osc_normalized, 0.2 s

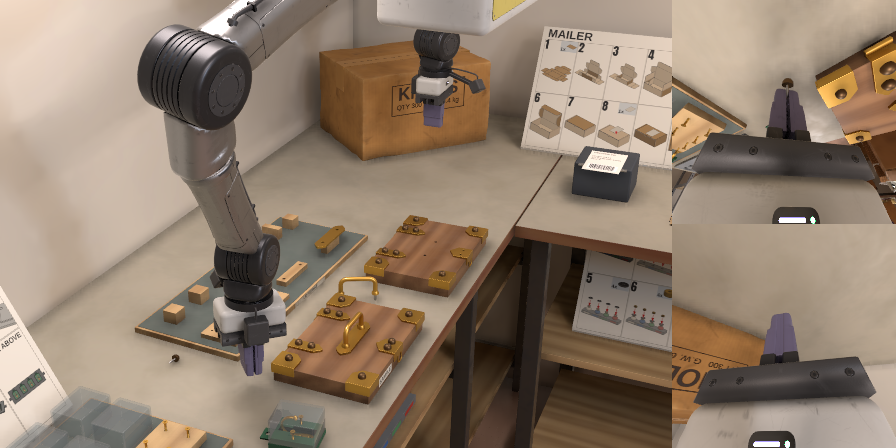R 208 -400 948, 1 0 -100, -6 100 0, 0. L 138 454 853, 1 2 -100, -68 -73 -2, 2. Base. Camera -539 1464 1648, 42 -80 -43, -89 -46 -1

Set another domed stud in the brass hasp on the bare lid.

[-0.001, 0.024, 0.003, 0.011, 0.011, -0.007, 1.00, 0.001, -0.015, 0.003, -0.011, -0.010, 0.001, 1.00, 0.000, 0.000, 0.000]
